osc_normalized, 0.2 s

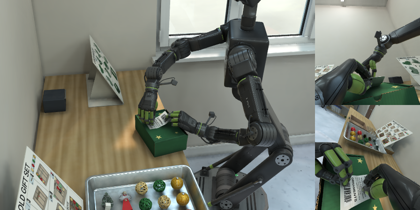R 411 271 894, -6 5 -100, 14 99 4, 6, tips 15 36 125, 21 57 125, 4 57 125, -13 58 122, -28 60 110. L 339 253 908, 92 -28 -29, -38 -32 -87, 0, tips 15 -40 123, 23 -51 124, 5 -50 124, -10 -43 56, -22 -42 51. Base. Camera 188 1630 1791, 12 -85 -51, -99 -16 2

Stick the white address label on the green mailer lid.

[-0.008, -0.003, -0.028, 0.000, 0.000, 0.000, 0.87, 0.000, 0.000, 0.000, 0.000, 0.000, 0.000, 0.000, 0.000, 0.000, 0.000, 0.000, 0.000, 0.000, 0.000, 0.000, -0.003, -0.002, 0.002, 0.000, 0.000, 0.000, 1.00, 0.000, 0.000, 0.000, 0.000, 0.000, 0.000, 0.000, 0.000, 0.000, 0.000, 0.000, 0.000, 0.000, 0.000, 0.000, 0.000, 0.000, 0.000]
